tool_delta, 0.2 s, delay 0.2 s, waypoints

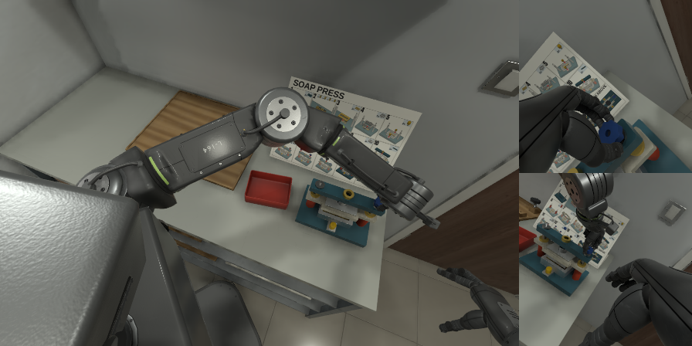R 376 503 50, -21 96 19, 31 -12 94, 81, tips 13 -10 103, 18 89 104, 3 90 105, -11 90 102, -24 88 86. L 360 581 295, -1 100 0, -50 0 -87, 25, tips 13 -20 104, 20 -58 105, 5 -58 105, -8 -34 50, -18 -33 46. Base. Camera 753, 3 83 55, 100 -4 0

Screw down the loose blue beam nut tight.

R500500500500500500500t500500500 L499503499500501575485t502469488i498516494m499516494r500500498l500500498 B500500500
